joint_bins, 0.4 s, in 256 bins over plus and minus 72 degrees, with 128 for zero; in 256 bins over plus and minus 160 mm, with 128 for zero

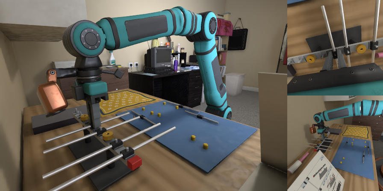R joints 11 25 77 0 78 -1, 884 -165 113, 0 1 -100, 19 98 0, 15. Base. Camera 1112 200 303, -75 -60 -27, -62 79 -3

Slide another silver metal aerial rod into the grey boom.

128 128 129 128 127 128 0 128 128 128
